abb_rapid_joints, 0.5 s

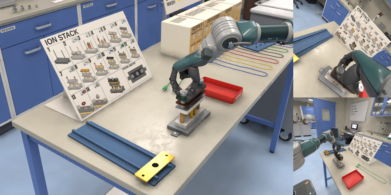R joints 122 90 -120 126 -113 63 -137, 456 -324 143, 0 1 -100, 100 -3 0, 19, tips 15 28 124, 25 63 125, 5 63 125, -10 43 56, -22 42 51. Torso joints 679. Base. Camera 167 528 636, 38 -78 -50, -90 -44 0
MoveAbsJ [121.9,90.1,-119.7,126.0,-112.7,63.1,-137.1], vmax, fine, tool0;
g_MoveTo 19.4;
Set_thumb [15.0,28.5,123.6];
Set_index [24.5,62.9,125.3];
Set_middle [4.9,62.8,124.9];
Set_ring [-10.0,43.1,55.9];
Set_little [-21.7,41.6,50.9];
Set_torso [678.6];
Set_base [0.0,0.0,0.0];

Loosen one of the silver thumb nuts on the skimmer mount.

MoveAbsJ [114.5,70.0,-115.9,125.3,-118.4,98.9,-65.1], vmax, fine, tool0;
g_MoveTo 29.2;
Set_thumb [14.8,23.2,123.7];
Set_index [23.9,67.6,125.6];
Set_middle [4.9,67.4,125.0];
Set_ring [-10.1,43.3,55.6];
Set_little [-21.0,40.7,51.6];
Set_base [0.0,-0.1,0.0];
